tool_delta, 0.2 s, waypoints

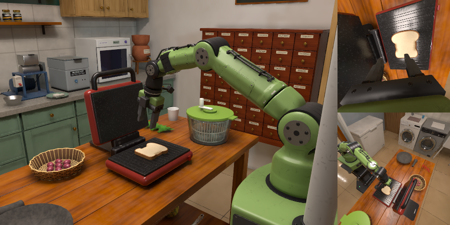R -86 372 1044, -20 97 16, 74 25 -62, 57. Camera 559, 0 30 95, 100 0 0

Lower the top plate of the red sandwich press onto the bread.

R501481475518500500493
